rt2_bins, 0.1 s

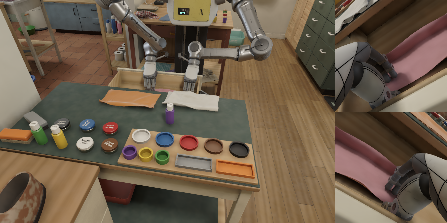R 482 -173 703, 4 5 -100, 100 -2 4, 23, tips 15 31 134, 25 71 135, 7 70 135, -11 69 131. L 485 20 703, 3 -5 -100, -100 2 -3, 25, tips 15 -31 134, 25 -73 135, 7 -72 135, -11 -70 132. Base. Camera 1506 62 1376, -77 -11 -63, -15 99 0

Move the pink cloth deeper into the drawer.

0 128 128 128 128 128 128 223 128 126 129 129 128 129 128 128 128 128 127 128 129 128 128 128 128 128 219 128 129 129 128 128 128 128 128 129 128 128 128 128 128 128
